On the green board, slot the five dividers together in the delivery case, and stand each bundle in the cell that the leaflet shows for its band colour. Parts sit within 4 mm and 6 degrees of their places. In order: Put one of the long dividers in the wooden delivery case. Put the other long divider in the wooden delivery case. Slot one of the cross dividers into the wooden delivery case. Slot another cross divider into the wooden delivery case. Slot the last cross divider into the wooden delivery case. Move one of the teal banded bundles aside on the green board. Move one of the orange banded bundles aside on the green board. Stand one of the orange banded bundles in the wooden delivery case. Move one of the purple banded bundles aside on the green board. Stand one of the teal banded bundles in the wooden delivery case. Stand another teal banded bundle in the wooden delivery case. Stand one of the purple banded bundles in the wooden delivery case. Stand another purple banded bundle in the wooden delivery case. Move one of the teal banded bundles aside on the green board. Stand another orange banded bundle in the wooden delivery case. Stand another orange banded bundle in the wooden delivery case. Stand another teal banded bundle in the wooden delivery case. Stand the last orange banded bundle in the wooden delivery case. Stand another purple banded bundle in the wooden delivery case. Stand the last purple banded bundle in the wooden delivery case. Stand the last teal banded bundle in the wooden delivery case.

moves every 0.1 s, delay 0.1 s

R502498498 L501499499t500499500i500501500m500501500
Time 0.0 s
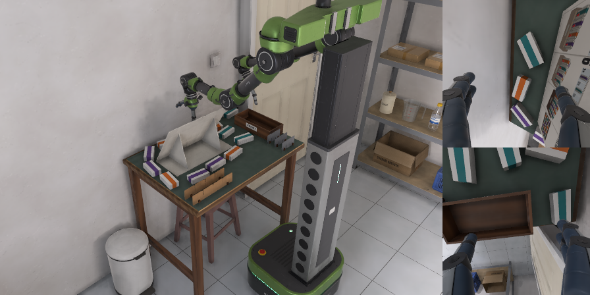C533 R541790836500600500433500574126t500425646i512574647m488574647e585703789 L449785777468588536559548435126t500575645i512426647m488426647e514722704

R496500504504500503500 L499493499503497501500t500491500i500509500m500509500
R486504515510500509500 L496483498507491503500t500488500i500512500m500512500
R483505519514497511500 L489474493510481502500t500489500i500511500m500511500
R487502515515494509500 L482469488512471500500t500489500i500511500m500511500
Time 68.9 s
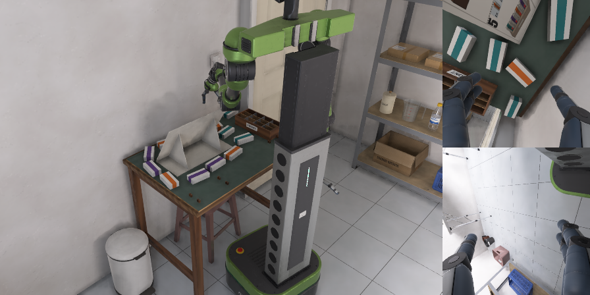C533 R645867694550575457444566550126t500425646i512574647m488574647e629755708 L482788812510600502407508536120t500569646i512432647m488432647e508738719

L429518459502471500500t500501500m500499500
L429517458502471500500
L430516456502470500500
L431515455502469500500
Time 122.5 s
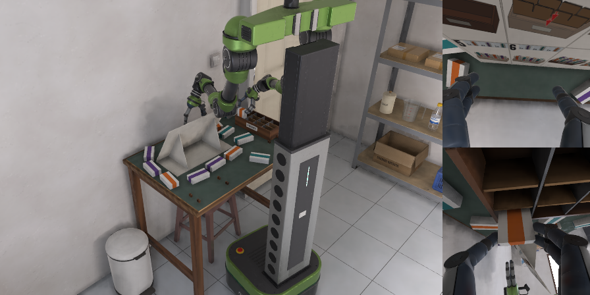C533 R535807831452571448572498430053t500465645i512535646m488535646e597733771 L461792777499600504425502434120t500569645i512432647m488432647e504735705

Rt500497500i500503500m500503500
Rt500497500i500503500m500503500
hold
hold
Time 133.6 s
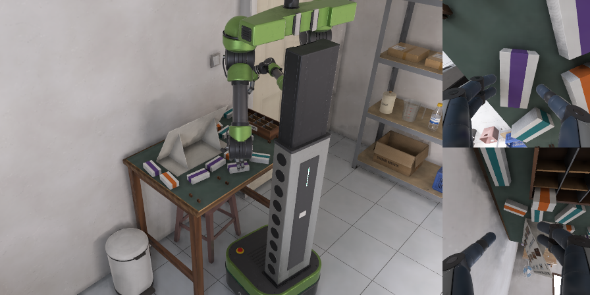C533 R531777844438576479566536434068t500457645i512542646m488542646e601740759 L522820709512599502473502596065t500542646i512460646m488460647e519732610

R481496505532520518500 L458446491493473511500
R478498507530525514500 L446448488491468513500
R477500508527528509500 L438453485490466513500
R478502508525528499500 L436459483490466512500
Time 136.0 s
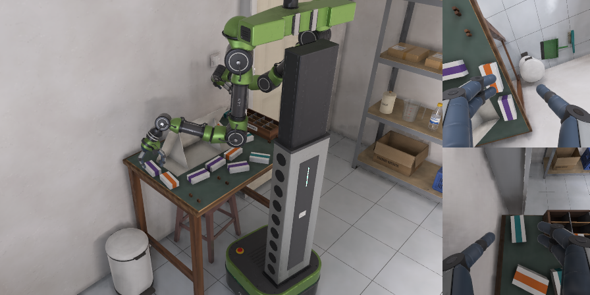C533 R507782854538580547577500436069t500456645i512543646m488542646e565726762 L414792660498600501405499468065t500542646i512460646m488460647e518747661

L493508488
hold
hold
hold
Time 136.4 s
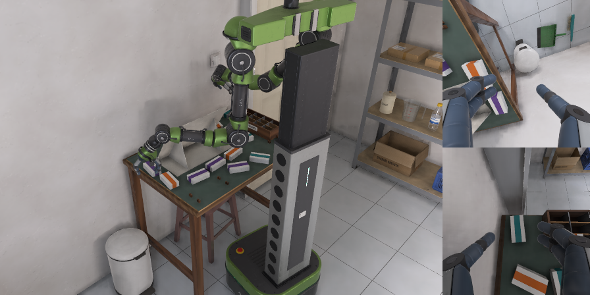C533 R507782854538580547577500436069t500456645i512543646m488542646e565726762 L409796654488598513406493466065t500542646i512460646m488460647e519747661

R501499499
hold
hold
R503499499 L503498499
hold
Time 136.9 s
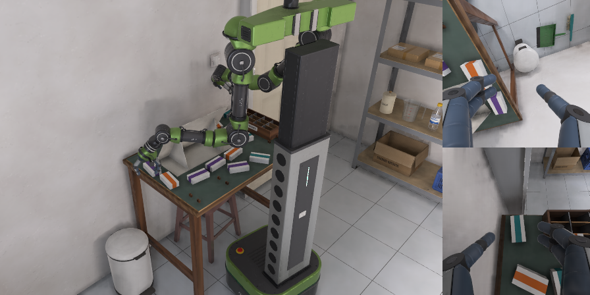C533 R507782854538580547577500436069t500456645i512543646m488542646e565726762 L409796654488598513406493466065t500542646i512460646m488460647e519747661

L503498500
hold
hold
hold
hold
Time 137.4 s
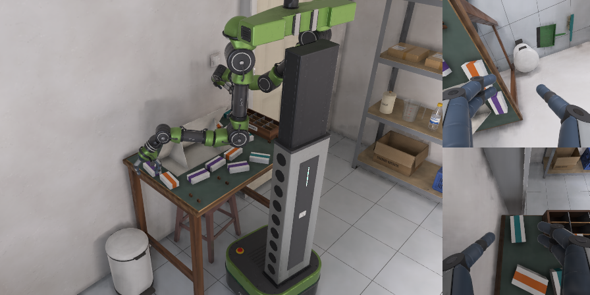C533 R507782854538580547577500436069t500456645i512543646m488542646e565727761 L410795654488598513406493466065t500542646i512460646m488460647e519747661

R502503500e500503501 L501503499e499504500
R502509500e500509501 L501509499e499510500
R502518500e500518501 L501517500e499518500
R501525500e499523501 L501525500e499524500
R501532500e499526502 L501532500e499527500
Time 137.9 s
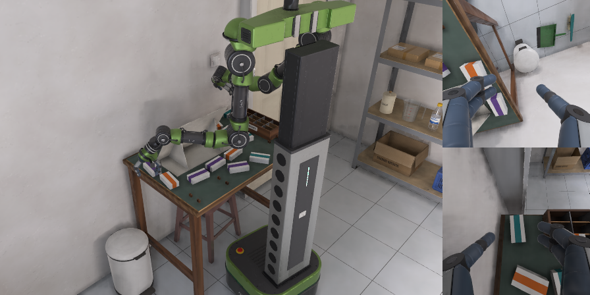C533 R507786854538580547577500436069t500456645i512543646m488542646e565731762 L410799654488598513406493466065t500542646i512460646m488460647e519752661

R501532500e499526501 L501533500e500528500
R501531499e499527501 L501530500e500528500
R501528499e500527501 L501527499e500528500
R501528499e499527501 L502527499e500528500
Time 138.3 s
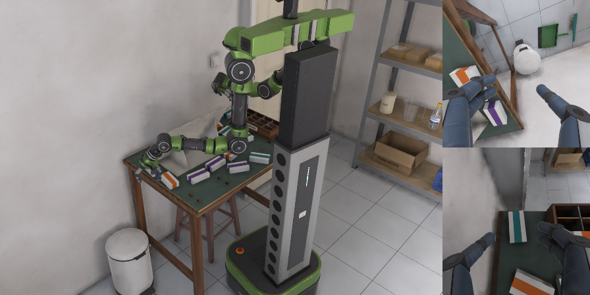C533 R507796854538580547577500436069t500456645i512543646m488542646e565740762 L410810654488598513406493466065t500542646i512460646m488460647e519761661

R502527499e500527501 L502527499e499528500
R502526500e500527501 L501526500e499528500
R501526500e500527501 L501526500e499528500
R501526500e500527501 L501526500e499528500
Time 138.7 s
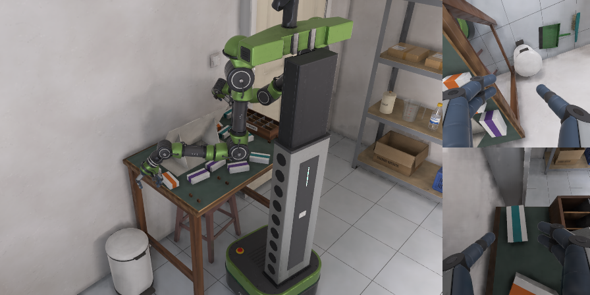C533 R507806854538580547577500436069t500456645i512543646m488542646e565749762 L410819654488598513406493466065t500542646i512460646m488460647e519770661

R501526500e499527501 L501526500e499528500
R501523499e500528500 L501523500e499528500
R502518499e500525500 L501517500e499524500
hold
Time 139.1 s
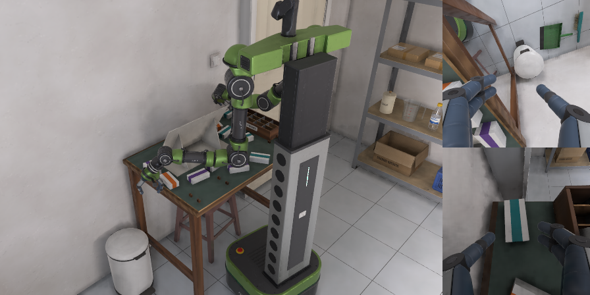C533 R507814854538580547577500436069t500456645i512543646m488542646e565759762 L410827654488598513406493466065t500542646i512460646m488460647e519779661

hold
R501500500
hold
hold
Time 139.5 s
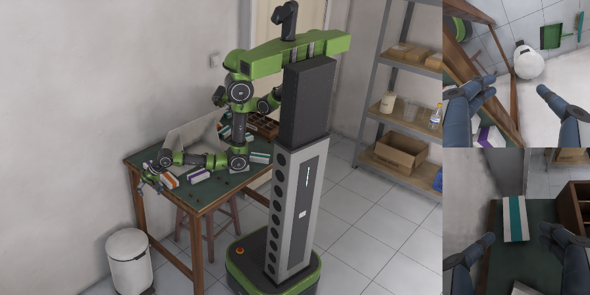C533 R507816854538580547577500436069t500456645i512543646m488542646e565760762 L410829654488598513406493466065t500542646i512460646m488460647e519781661

R502509502
R503518504
R503525504
R502527503
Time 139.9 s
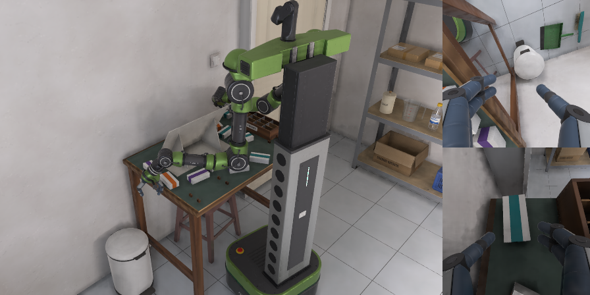C533 R507819855538580546577500436069t500456645i512543646m488542646e565759763 L410829654488598513406493466065t500542646i512460646m488460647e519781661

R502525501
R502521499t500505500i500495500m500496500
R501512499500499501500m500495500
Rt500505500i500495500m500495500
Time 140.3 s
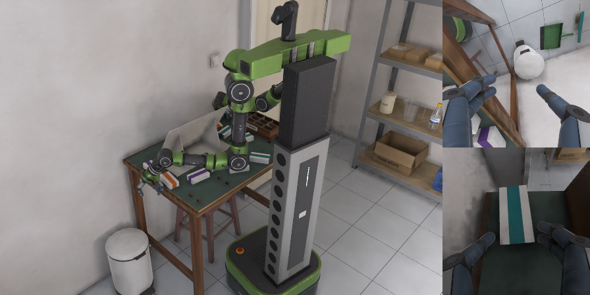C533 R508827855538580547577500436065t500458645i512541646m488541646e563757764 L410829654488598513406493466065t500542646i512460646m488460647e519781661

Rt500505500i500495500m500495500
R502500500t500505500i500495500m500495500
Ri500495500m500495500
Rt500504500i500495500m500495500
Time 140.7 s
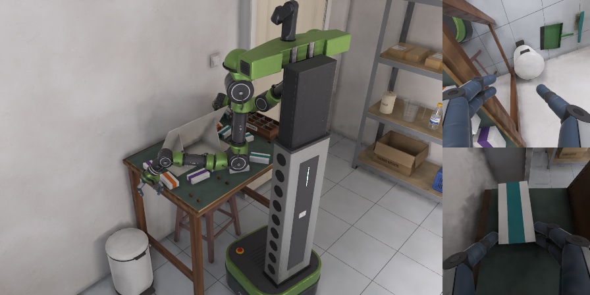C533 R508828855538580547578500437055t500464645i512536646m488536646e563757764 L410829654488598513406493466065t500542646i512460646m488460647e519781661

Rt500500501i500500501m500500501
Rt500510499i500493499m500493499
Rt500521495i500485497m500484497
Rt500529490i500478494m500478494
Rt500527491m500478494
Rt500528491i500476494m500476494
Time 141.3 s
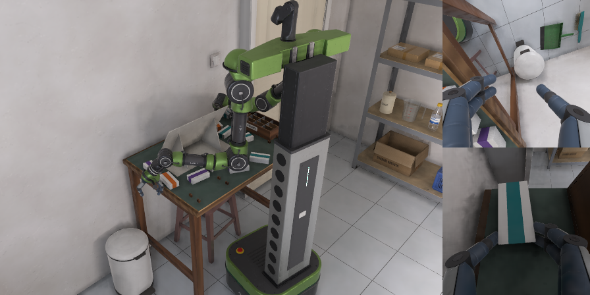C533 R508828855538580547578500437049t500468644i512534646m488534647e563757764 L410829654488598513406493466065t500542646i512460646m488460647e519781661

hold
Rt500527491
hold
R501498499
R501490499
R501480499
R503473499503500501500
R505468499507500503500
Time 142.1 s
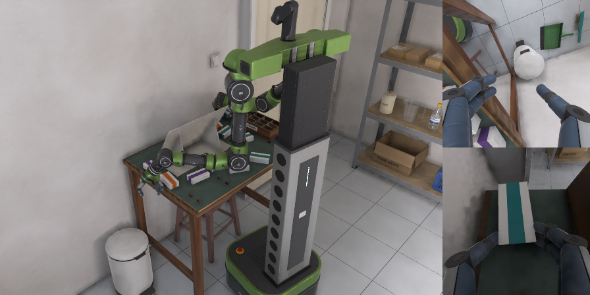C533 R507825855537580547578501437049t500468644i512534646m488534647e565759763 L410829654488598513406493466065t500542646i512460646m488460647e519781661

R512462496512500504500
R518454495517500505500
R528446492521501504500
R535440490523502503500
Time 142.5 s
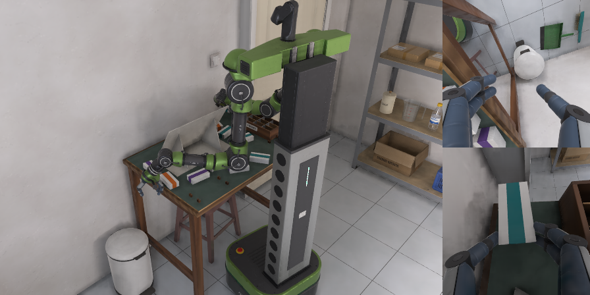C533 R511812854533575557578513438049t500468644i512534646m488534647e574768755 L410829654488598513406493466065t500542646i512460646m488460647e519781661

R542435488524503500500
R545433487524505498500
R548432486524507496500
R549432486524508494500
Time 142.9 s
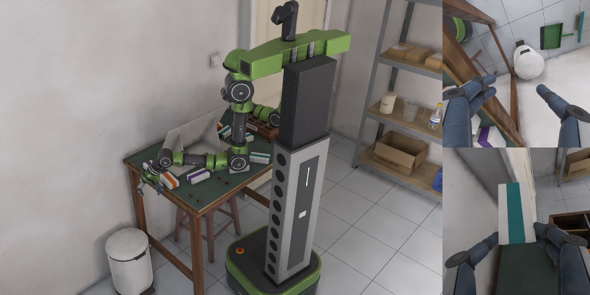C533 R524791851535558574575529441049t500468644i512534646m488534647e585775744 L410829654488598513406493466065t500542646i512460646m488460647e519781661

R550432485524510491500
R550433485524512489500
R550434484524514487500
R549434484525516486500
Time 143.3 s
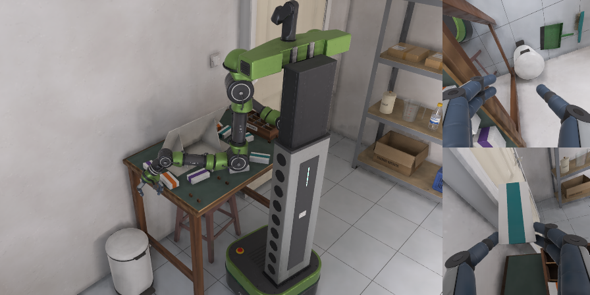C533 R540769847547534581572538442049t500468644i512534646m488534647e592778738 L410829654488598513406493466065t500542646i512460646m488460647e519781661

R548436484525519483500
R546437484525522481500
R543441485524524479500
R540444485524526477500
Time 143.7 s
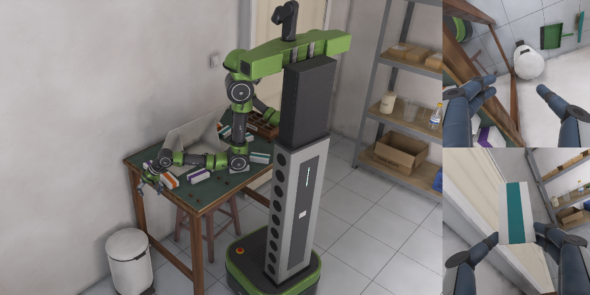C533 R556747842567502574567541438049t500468644i512534646m488534647e594778737 L410829654488598513406493466065t500542646i512460646m488460647e519781661

R536449486523527476500
R531455487521527476500
R520469491515520482500
hold
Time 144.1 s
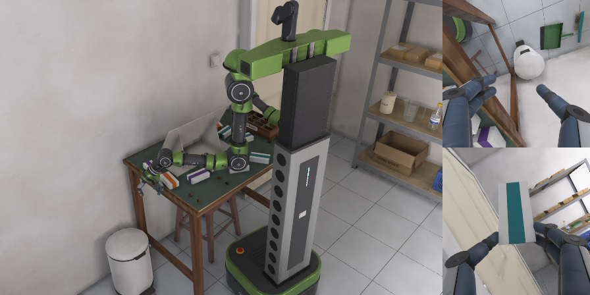C533 R567730837581467548558541430049t500468644i512534646m488534647e593778740 L410829654488598513406493466065t500542646i512460646m488460647e519781661

hold
R502498499
R502499499
hold
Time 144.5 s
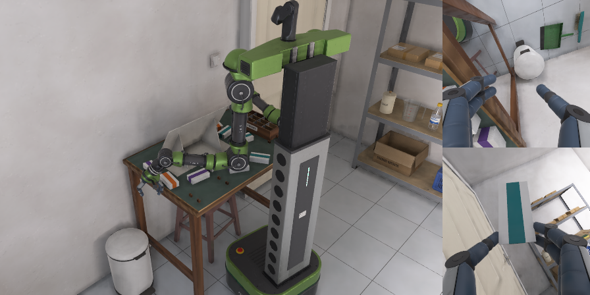C533 R569727836582460541556541428049t500468644i512534646m488534647e593778741 L410829654488598513406493466065t500542646i512460646m488460647e519781661

hold
hold
R502500500
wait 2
R508489497506510491500
R515479494512519482500
R519473492516527475500
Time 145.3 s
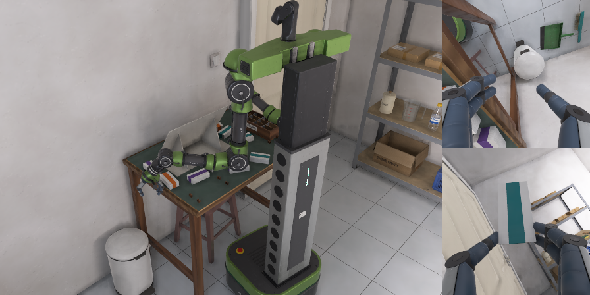C533 R570726835582455536555541427049t500468644i512534646m488534647e593777743 L410829654488598513406493466065t500542646i512460646m488460647e519781661

R519473492518529473500
R517476492518530472500
R514479492518530471500
R512482492517529470500
